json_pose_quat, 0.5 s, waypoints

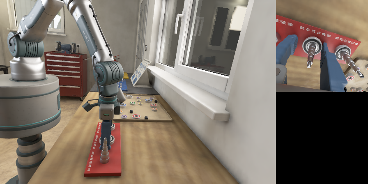R 300 -499 827, 4 9 -100, 39 91 10, 69. Base. Camera 116 -991 1156, 51 81 -27, 86 -51 9
{"arm": {"position": [0.300, -0.499, 0.827], "rotation": [0.011, 0.202, 0.978, 0.047], "gripper": 0.069}, "base": [0.000, 0.000, 0.000]}

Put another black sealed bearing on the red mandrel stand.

{"arm": {"position": [0.300, -0.500, 0.838], "rotation": [0.012, 0.202, 0.978, 0.047], "gripper": 0.062}}
